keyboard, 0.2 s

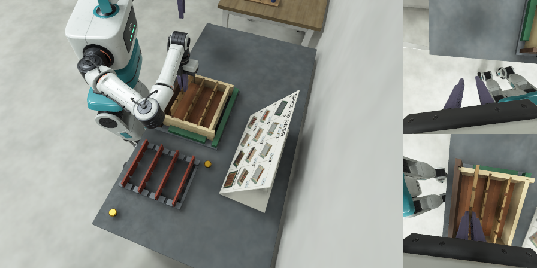R -78 886 762, 0 100 0, 93 0 -36, 7. L -100 825 1217, 0 100 0, -13 0 -99, 34. Base. Camera 1021, 0 86 51, 100 0 0

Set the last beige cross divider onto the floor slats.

R> f7 w1 x7
